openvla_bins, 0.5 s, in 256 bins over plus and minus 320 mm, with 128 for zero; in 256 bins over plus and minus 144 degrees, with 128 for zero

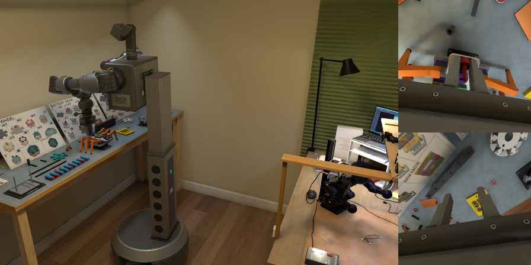R -687 -227 2505, -1 93 36, 83 -20 52, 45. L -756 5 2223, -1 93 37, 42 -33 85, 17. Base. Camera 900, 0 -93 -36

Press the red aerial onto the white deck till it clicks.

128 128 128 128 128 128 105 128 131 129 128 128 128 0 128 128 128
